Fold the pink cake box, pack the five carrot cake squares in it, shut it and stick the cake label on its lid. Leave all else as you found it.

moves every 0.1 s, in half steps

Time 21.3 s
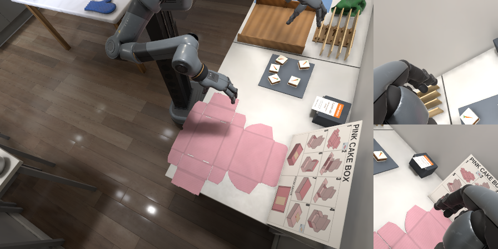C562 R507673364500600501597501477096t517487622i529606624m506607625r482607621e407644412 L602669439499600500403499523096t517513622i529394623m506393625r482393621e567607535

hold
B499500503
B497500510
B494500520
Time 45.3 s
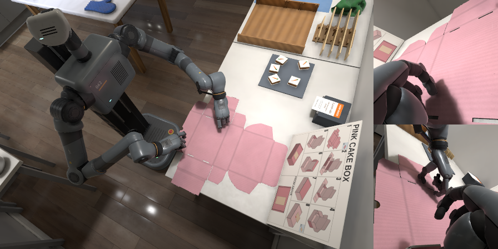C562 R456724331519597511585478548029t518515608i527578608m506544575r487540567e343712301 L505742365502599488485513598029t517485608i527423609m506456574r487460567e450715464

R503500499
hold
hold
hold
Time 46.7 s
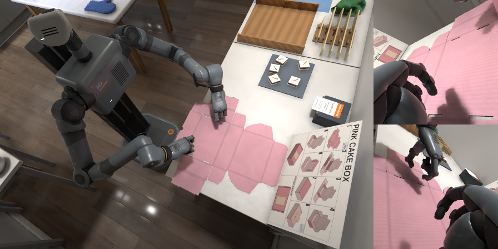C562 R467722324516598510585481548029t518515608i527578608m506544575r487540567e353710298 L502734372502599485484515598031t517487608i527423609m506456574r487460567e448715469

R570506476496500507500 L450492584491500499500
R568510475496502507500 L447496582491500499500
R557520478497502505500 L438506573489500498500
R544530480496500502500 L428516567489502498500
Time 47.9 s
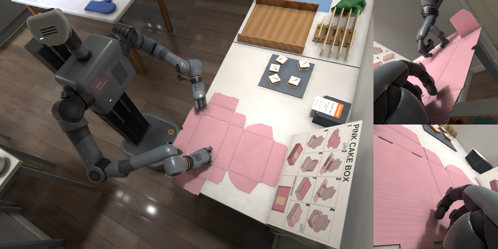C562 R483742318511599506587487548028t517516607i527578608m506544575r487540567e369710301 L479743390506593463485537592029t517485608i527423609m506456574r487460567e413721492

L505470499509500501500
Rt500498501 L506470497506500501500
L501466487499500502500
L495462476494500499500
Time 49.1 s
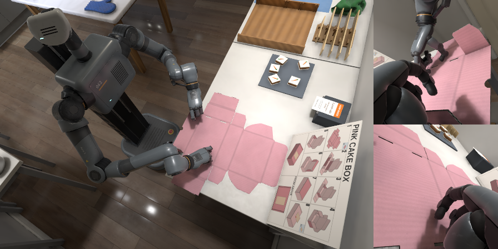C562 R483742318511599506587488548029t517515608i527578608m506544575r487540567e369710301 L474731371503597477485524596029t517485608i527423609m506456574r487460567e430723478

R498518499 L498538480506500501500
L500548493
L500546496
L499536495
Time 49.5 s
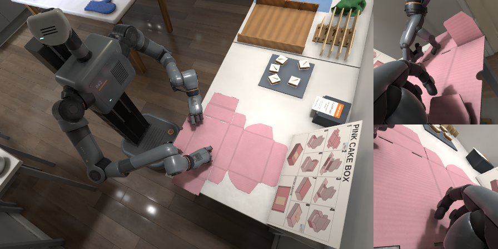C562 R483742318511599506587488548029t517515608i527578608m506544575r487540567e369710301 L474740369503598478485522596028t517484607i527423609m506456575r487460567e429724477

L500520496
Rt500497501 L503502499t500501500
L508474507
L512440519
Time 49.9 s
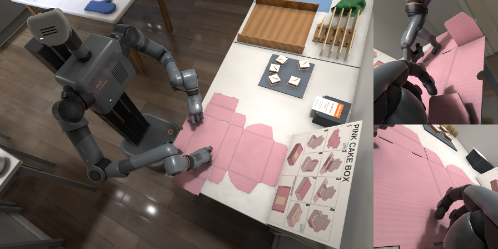C562 R483742318511599506587488548029t517515608i527578608m506544575r487540567e369710301 L474736370503598478485522596029t517484608i527423609m506456575r487460567e429724477

L521424540500500500500t500501500e520482517
L525428552e517480522
L516456535
L507486511
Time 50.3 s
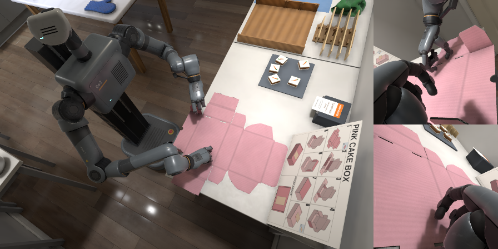C562 R483742318511599506587488548029t517515608i527578608m506544575r487540567e369710301 L478724379503598478485522596029t517485608i527423609m506456575r487460567e433720481

L503500499
hold
hold
hold
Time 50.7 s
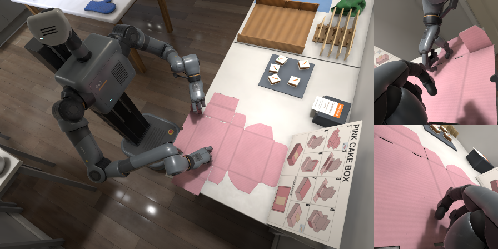C562 R483742318511599506587488548029t517515608i527578608m506544575r487540567e369710301 L478724379503598478485522596029t517485608i527423609m506456575r487460567e433720481

L505502496
hold
hold
L502502497
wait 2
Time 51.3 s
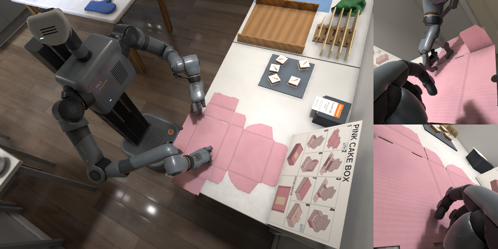C562 R483742318511599506587488548029t517515608i527578608m506544575r487540567e369710301 L478724378503598478485522596029t517485608i527423609m506456575r487460567e433720481

R498490499 L540490498504500500500
R502462497 L578482497508500502500
R510440487t501499500 L597488497508500502500
R510438478500500500500t500502499 L597500501504500500500
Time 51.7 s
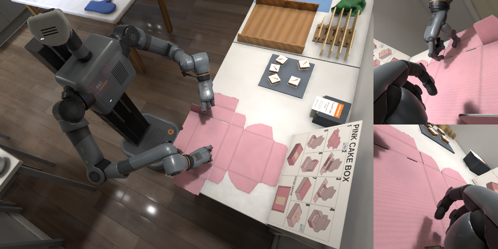C562 R484735317511599507587487548032t517513609i527578608m506544575r487540567e370708299 L492722378502598483485517597029t517485608i527423609m506456575r487460567e443716476

R518454462499500502500 L594504502504500500500
R526476448 L590504497504500500500
R531490439499500502500 L592508489505500499500
R532494438498500503500 L595514484505498499500
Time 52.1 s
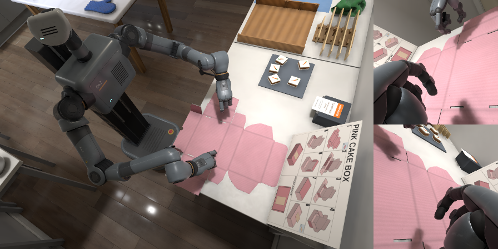C562 R489728306510599506587489548029t517515608i527578608m506544575r487540567e377702297 L512723377501599486485514598029t517485608i527423609m506456575r487460567e454709469

R528496440498500503500 L593516480505498499500
R528498440498500503500 L588518477507500500500
R527498446 L579516477507500500500
R523498458499500502500 L563514479
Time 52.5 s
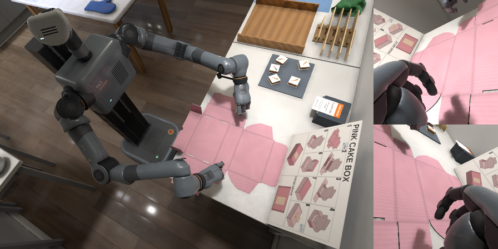C562 R495728293507600505587491549029t517515608i527578608m506544575r487540567e386695297 L531727372500600491485509598029t517485608i527423609m506456575r487460567e464701456

R511498477 L535510488
R501498494 L511504497501500498500
hold
L497498501
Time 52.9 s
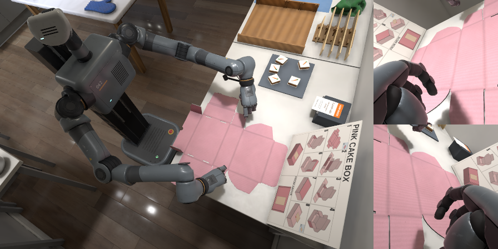C562 R496728290506600505587492549029t517515608i527578608m506544575r487540567e388693297 L536728371500600492485508599029t517485608i527423609m506456575r487460567e466698452

hold
hold
hold
L499500502
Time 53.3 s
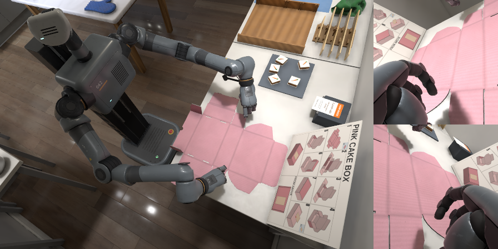C562 R496728290506600505587492549029t517515608i527578608m506544575r487540567e388693297 L536728371501600492485508599029t517485608i527423609m506456575r487460567e466698452

hold
hold
hold
R500542500502500497500 L501542498496500500500
R500580500503500495500 L503582495494500499500
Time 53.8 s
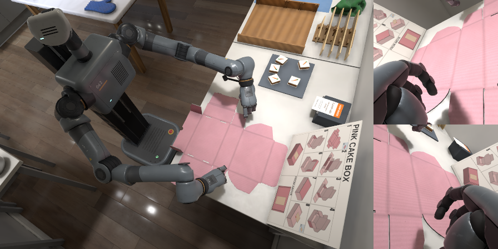C562 R496731290508600505587491549029t517515608i527578608m506544575r487540567e388695298 L536731371501600491485509598029t517485608i527423609m506456575r487460567e465699452

R502580504503500495500 L500582493
R506554506 L496556491498500499500
R504528509 L492528490
R505508512 L490510489
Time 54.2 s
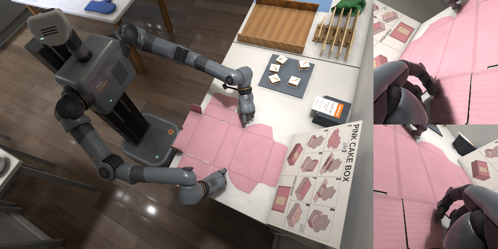C562 R497743292510599506587488549029t517515608i527578608m506544575r487540567e388699301 L535743369502599489485511598029t516485608i527423609m506456575r487460567e463703450

R509508512 L491510488
R506508513 L489510487t502500500
R480510518t501500500 L471510502
R453510528 L447510515
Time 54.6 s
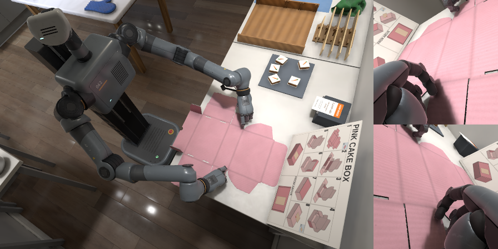C562 R497743294510599506587489549029t514515608i527578608m506544575r487540567e386700301 L533743368502599489485511598029t514485607i527423609m506456575r487460567e461704451

R439510536502502501500t504500500 L432510525t505500500
R438510538t505500500 L432508525
R443508538t506500500 L436508522t506500501
R448508537 L442510519
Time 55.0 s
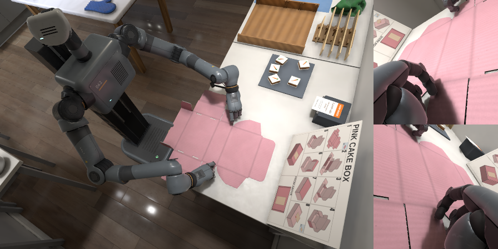C562 R484743300509599505587489548030t514515608i527578608m506544575r487540567e371706298 L520743374502599489485511598029t515485608i527423609m506456575r487460567e454711463

R468508527t507501500 L462510510t506500500
hold
L492510493t507500500
Rt506501500 Lt507499500
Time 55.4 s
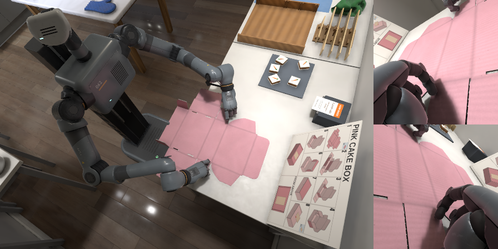C562 R479743302509599505587489548030t517514608i527578608m506544575r487540567e367707298 L516743377502599490485511598030t516486608i527423609m506456575r487460567e451713466

R503508511t506502500
R504508514 L490510489
R504506516 L488508486
R504500516504502498500 L488500486496500502500t507498500
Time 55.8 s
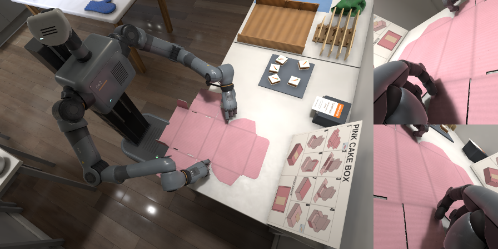C562 R479742303509599505587489548031t516513608i527578608m506544575r487540567e367707298 L516743376502599490485510598031t516487608i527423609m506456575r487460567e452713466

R504492516505502496500t506503499 L488492486493500500500
R503478518505502491500t506504499 L488478486488500500500t507496499
R506464522508500486500t507505498 L485462482484500500500
R511456529510500483500t507506497 L480452474480498498500t506494497
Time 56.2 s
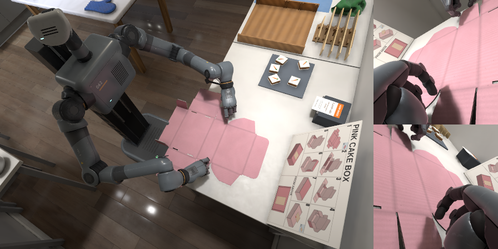C562 R480737303516598508586482548033t516512610i527578608m506544575r487540567e365708298 L515737375503598482486518597033t517489610i527423609m506456575r487460567e451713468

R513458533513502482500t507507497 L479456469478498498500t507493497
R512476530512502488500t507508497 L484476472484500500500t507493497
R511500520t507506498 L491502481t507494498
hold
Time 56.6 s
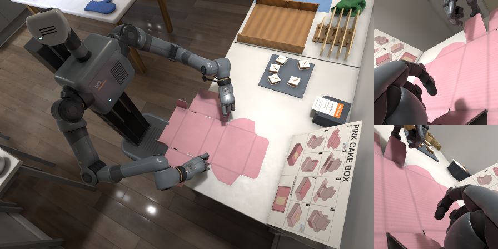C562 R481730306523597512585474547027t518517607i527578608m506544575r487540567e364708298 L513730373505597474487526596026t519482607i527423609m506456575r487460567e450714468

hold
Lt504500500
Rt501500500
R496496502499500497500t499499501 Lt499502501
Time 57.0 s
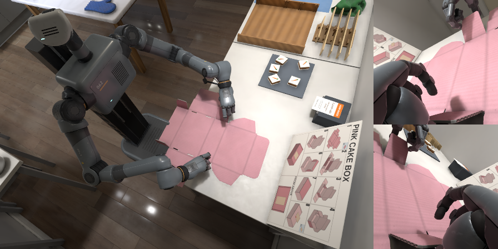C562 R482732308522596514585474546026t523519606i527578608m506544575r487540567e364709299 L513732371503596474486526595026t523481606i527423609m506456575r487460567e449715467

Rt499498501
Rt498498501 Lt498503501
R497500489t497498501 L503498518502498501500t497502501
R489496475499500502500t496498500 L506492550504498500500t496502501e490500524
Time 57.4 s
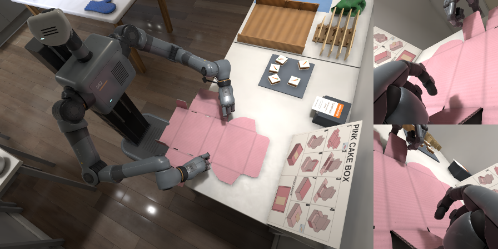C562 R481732306523596513584473547028t520516608i527578608m506544575r487540567e364709299 L513732374504597475485526596029t520484608i527423609m506456575r487460567e449715468

R483496467t496499500 L483488557508498502500t496501500
R483504467498498503500 L439494536510498503500
R487518474 L412504508512500503500t499500500
R493526484499500502500 L406516482512500503500
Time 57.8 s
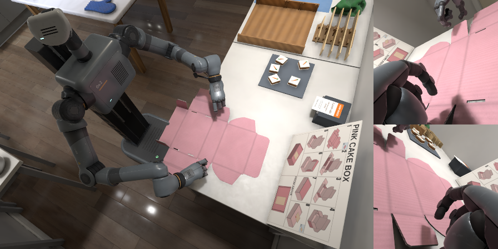C562 R478734300521597512584476548029t517515608i527578608m506544575r487540567e362708297 L499731380503598482484518597029t517485608i527423609m506456575r487460567e443716476

R498532496499500502500 L416526469511500502500
R501532503499500502500 L431536464508500502500
R501528505 L453546473506502501500
R503526506 L479552488
